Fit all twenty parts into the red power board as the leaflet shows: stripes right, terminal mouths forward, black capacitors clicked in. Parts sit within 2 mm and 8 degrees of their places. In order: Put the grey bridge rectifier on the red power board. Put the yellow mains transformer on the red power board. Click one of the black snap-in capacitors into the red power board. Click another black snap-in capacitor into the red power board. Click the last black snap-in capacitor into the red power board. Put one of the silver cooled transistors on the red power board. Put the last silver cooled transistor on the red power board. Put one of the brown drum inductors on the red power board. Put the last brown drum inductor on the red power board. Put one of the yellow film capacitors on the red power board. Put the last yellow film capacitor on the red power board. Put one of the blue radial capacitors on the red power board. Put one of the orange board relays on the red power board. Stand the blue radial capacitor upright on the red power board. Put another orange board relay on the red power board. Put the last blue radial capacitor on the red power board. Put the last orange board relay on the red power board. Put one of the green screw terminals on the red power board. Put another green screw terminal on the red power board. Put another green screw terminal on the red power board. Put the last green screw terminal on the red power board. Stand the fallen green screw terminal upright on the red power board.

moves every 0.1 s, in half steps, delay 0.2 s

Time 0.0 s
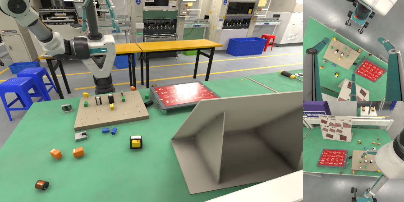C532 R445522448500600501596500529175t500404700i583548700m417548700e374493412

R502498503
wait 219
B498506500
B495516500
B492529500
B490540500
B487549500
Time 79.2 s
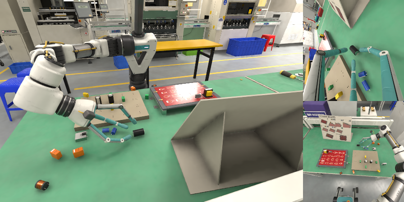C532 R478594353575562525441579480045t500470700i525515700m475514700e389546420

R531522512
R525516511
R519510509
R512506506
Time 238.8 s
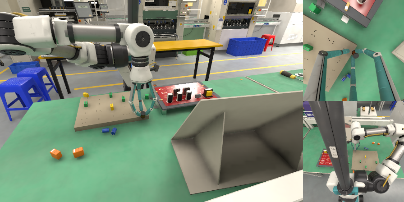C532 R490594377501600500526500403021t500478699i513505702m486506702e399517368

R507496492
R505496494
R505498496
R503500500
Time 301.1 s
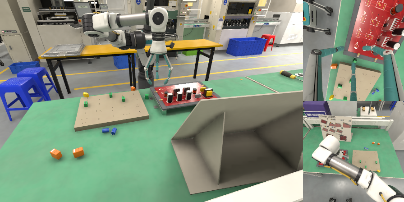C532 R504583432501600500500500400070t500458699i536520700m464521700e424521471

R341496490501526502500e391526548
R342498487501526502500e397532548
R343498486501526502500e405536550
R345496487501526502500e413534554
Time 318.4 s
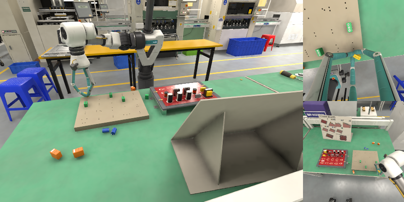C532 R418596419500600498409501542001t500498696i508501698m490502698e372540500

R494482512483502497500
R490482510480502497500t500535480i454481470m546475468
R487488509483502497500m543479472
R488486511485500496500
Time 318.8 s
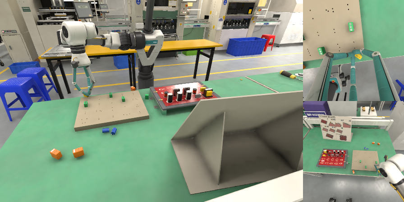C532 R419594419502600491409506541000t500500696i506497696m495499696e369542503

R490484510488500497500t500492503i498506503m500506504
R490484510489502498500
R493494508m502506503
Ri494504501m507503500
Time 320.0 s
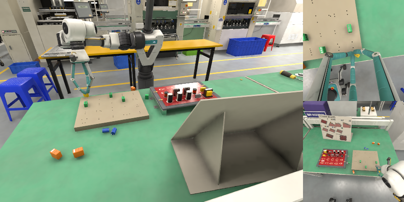C532 R417592420505598480410513541001t500497697i509500700m492501699e365546509

Rt500509496i478492490m521491491
Rt500510496i476492490m523491490
Rt500510496i475491489m524490490
Rt500511496i474491488m525490489
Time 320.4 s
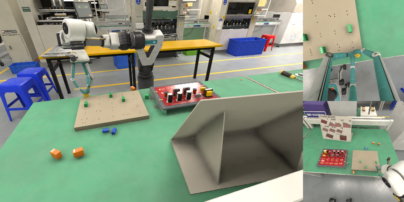C532 R417592420505598480410513541000t500498697i509500699m492501699e365546509

Rt500511495i473490487m527489488
Rt500512495i471490486m528488487
Rt500511495i470489486m529488486
Rt500506498i469490485m530489486
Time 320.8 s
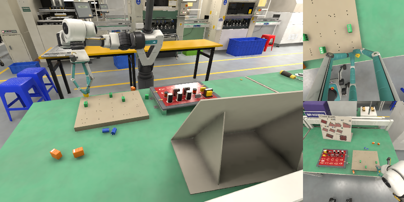C532 R417592420505598480410513541000t500501695i509499699m492500699e365546509

R504496502t500502499i468490484m531491485
Rt500502499i467490484m532491485
Rt500505498i468490484m529493486
Rt500504499i476489487m518501494
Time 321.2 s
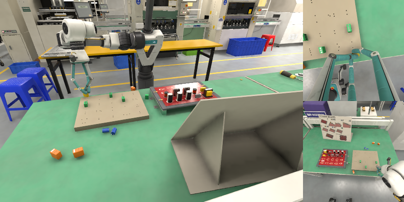C532 R417592420505598480410513541007t500513691i505494697m498492696e365546509

Rt500501501i480491489m512499496
R501494502t500484507i497501498m494509505
R503492500504500502500t500465511i519514505m473521511
R503492498515500504500t500464511i529520506m463527512
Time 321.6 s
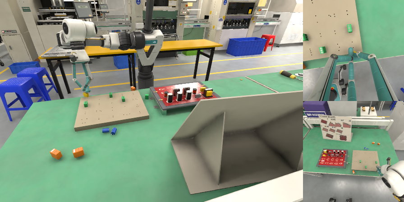C532 R417592420505598480410513541025t500520687i490492693m515481687e365546509

R504492495525500507500t500463510i525519505
R504496492533498508500t500466510i520517506
R504500492530498508500i505505501m496510501
R504508495i501501500
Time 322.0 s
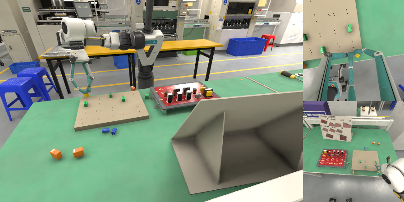C532 R417592420503599486409509541018t500487697i515507698m483502698e368543506

R502514499510500503500
R500514503
R501510502
hold
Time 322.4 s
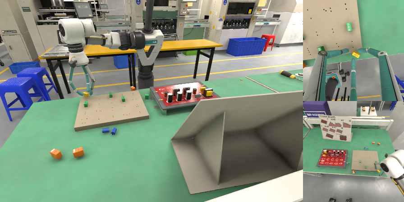C532 R417593419500600499409500541034t500476700i520512699m479512699e373540499

R502500503
hold
hold
hold
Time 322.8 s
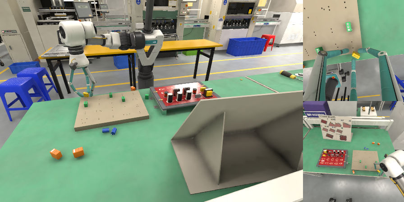C532 R417595419500600500409500541034t500476700i520512699m479512699e373540499

hold
hold
R500496503
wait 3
Rt500502500i499499500m501499500
Rt500505500i496498500m504498500
Rt500505500
Rt500505500i496498500m504498500
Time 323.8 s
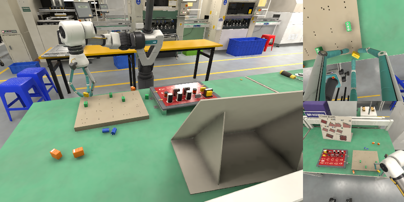C532 R417595419500600499409500541034t500477700i520512699m479512699e373540499

Rt500505500i496498500m503498500
Rt500505500i496498500m503498500
Rt500505500i496498500m503498500
Rt500505500i496498500m503498500
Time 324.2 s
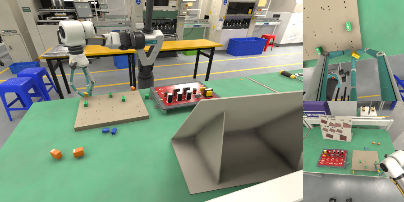C532 R417595419500600499409500541022t500484700i515509699m484509699e373540499

Rt500505500i496498500m503498500
Rt500505500i496497500m504498500
Rt500504499i496498499m504498499
Rt500518492i477487489m522487490
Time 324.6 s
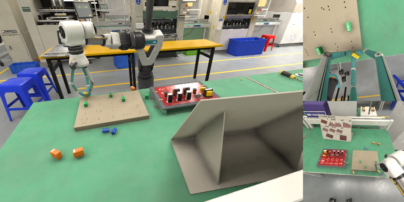C532 R417595419500600499409500541012t500490700i511507699m487507699e373540499

Rt500528486i464481480m535480481
Rt500528486i462481479m536480480
Rt500530485i459480476m540480477
Rt500532483i455479472m544478473
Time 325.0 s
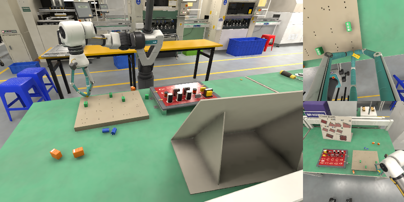C532 R417595419500600499409500541005t500494698i510503699m490504698e373540499

Rt500534482i453479470m546478471
Ri452480470
Rt500532483
R496492505
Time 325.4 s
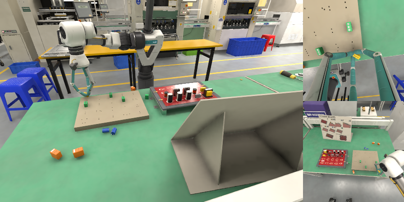C532 R418595419500600499409500541003t500496697i509502698m490503698e373540499

hold
R496492508496500501500t500531484i452481470m547480471
R494492512490500497500
R492494516483500497500
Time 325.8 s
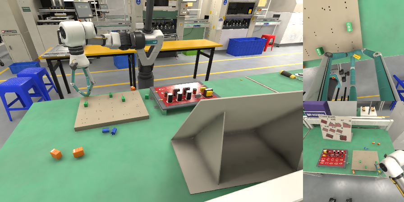C532 R418595419500600499409500541002t500497697i509502698m490502698e373540499

R491494519479500495500i450482469
R491494521476500495500
R492496523478502494500t500530485m547482471
R491496524478502494500
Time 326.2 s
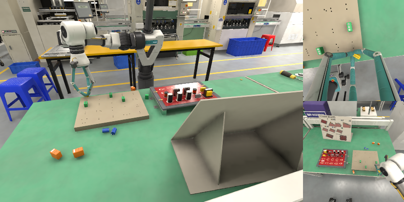C532 R418595419502600492409505541002t500496697i509501698m491501697e369543503

R491496524476500495500t500533482i454478471m543479473
R491496521482500496500
hold
hold
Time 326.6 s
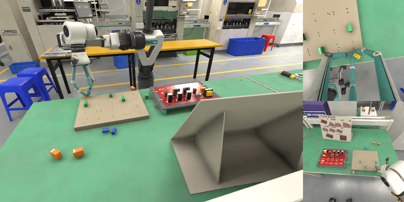C532 R417595420505598479409514540003t500495697i511499698m492499697e364547510

hold
hold
Rt500535482m541485475
Rt500532484i462485476m537485477
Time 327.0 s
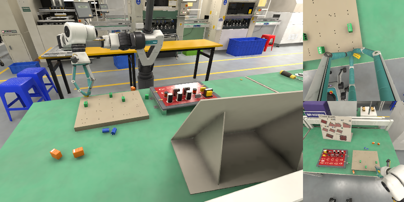C532 R418595420507596474409517539003t500495697i507491696m494495695e363549513

R493498508t500516493i478494489m521494490
R496498505t500493501i503508501m497508501
R498498501t500481503i516516504m485515504
R500498500i516516504
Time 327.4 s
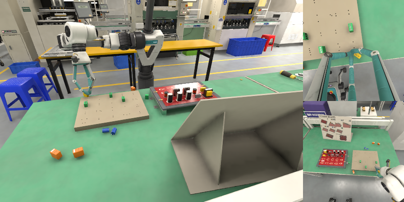C532 R418595420507596474409517539004t500495697i507491695m493494695e362549513

R500496497i514517504m489511503
R502492499504500502500i504514502m497505501
R503476498514500505500i499507500
R505466496526490508500i497503500e534458445
